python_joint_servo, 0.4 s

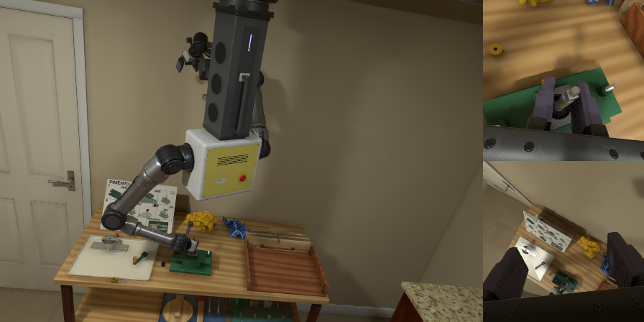R joints 142 14 -85 78 -75 99 58, 450 -10 997, 58 5 -81, 14 -99 4, 94. L joints 21 36 -124 112 -61 -53 -91, 76 49 153, 42 -70 -57, -86 -52 0, 22. Torso joints 775. Base. Camera -1129 753 1315, 72 -55 -42, -54 -82 16
right.servo_j([2.480, 0.245, -1.486, 1.361, -1.304, 1.735, 1.021])
right.gripper.move(0.094)
left.servo_j([0.363, 0.635, -2.158, 1.947, -1.070, -0.921, -1.584])
left.gripper.move(0.022)
torso.move(0.775)
base.move(0.000, 0.000, 0.000)

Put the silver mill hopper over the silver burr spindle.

right.servo_j([2.480, 0.246, -1.487, 1.363, -1.305, 1.735, 1.022])
left.servo_j([0.359, 0.866, -2.137, 2.045, -1.222, -0.870, -1.475])
left.gripper.move(0.062)
